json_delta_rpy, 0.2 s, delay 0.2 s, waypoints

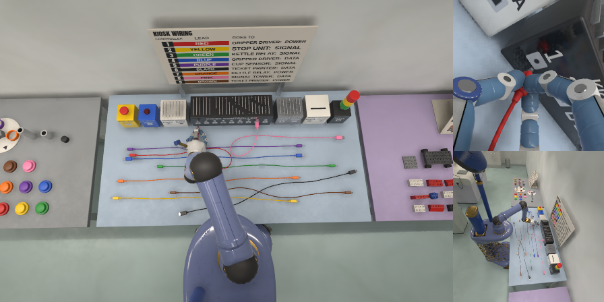R 610 168 54, 90 -3 -44, 19 -88 43, 4, tips 0 -12 145, 4 1 141, -11 8 146. Base. Camera 189 39 1264, 26 0 -97, -3 -100 0

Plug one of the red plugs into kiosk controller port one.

{"arm": {"position": {"x": 11.4, "y": -0.6, "z": 1.4}, "rotation": {"roll": 0.4, "pitch": -1.8, "yaw": -0.1}, "grip": 0.00, "thumb": {"thumb_x": -1.0, "thumb_y": 15.0, "thumb_z": -8.0}, "index": {"index_x": 0.1, "index_y": -0.1, "index_z": 1.0}, "middle": {"middle_x": 12.1, "middle_y": -17.1, "middle_z": -11.1}}, "base": {"forward": 0.4, "left": -0.2, "turn_left": 0.0}}
